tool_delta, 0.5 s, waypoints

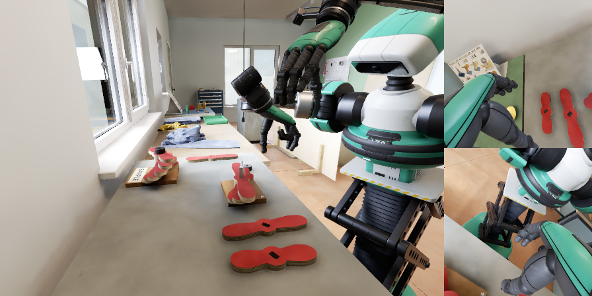R 165 193 633, 2 100 1, 97 -2 24, 69, tips 15 4 125, 24 88 126, 6 89 126, -10 40 66, -21 39 60. L 154 30 443, 0 100 0, 84 0 55, 96, tips 15 12 123, 21 -106 124, 4 -106 125, -13 -107 122, -28 -104 102. Base. Camera 362, -1 29 96, 100 2 0

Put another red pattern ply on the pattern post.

R647454535500499564501t500500500i500500500m500500500r500500500l500500500 L500501500500500500500 B500500500
